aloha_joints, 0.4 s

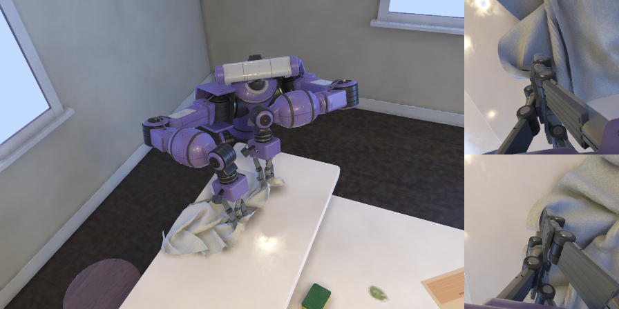R joints 128 85 -84 91 -79 83 95, 665 -288 82, 27 5 -96, -83 -49 -26, 0. L joints 137 40 -76 100 -83 89 26, 531 -132 82, 27 -7 -96, -87 -44 -22, 0. Torso joints 414. Camera 1471 -482 1111, -73 18 -66, 32 94 -10
[2.389, 0.699, -1.319, 1.742, -1.457, 1.550, 0.458, 0.00, 2.234, 1.480, -1.458, 1.590, -1.377, 1.454, 1.660, 0.00, 0.414]

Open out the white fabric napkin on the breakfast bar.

[2.422, 0.794, -1.313, 1.929, -1.597, 1.466, 0.370, 0.00, 2.230, 1.575, -1.426, 1.724, -1.475, 1.291, 1.820, 0.00, 0.413]
